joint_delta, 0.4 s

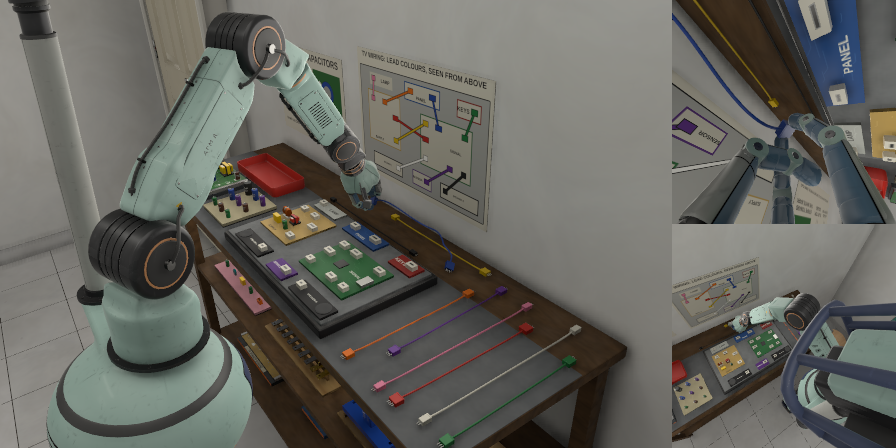R joints -21 38 101 -148 -3 46, 600 253 109, 50 25 -83, -53 85 -6, 25, tips 0 28 103, 17 5 151, -15 5 149. Torso joints 320. Base. Camera -118 -802 758, 43 76 -49, 84 -53 -8

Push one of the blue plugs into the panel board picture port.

R490486534477546468485t500500500i490498497m509499497 B500500500
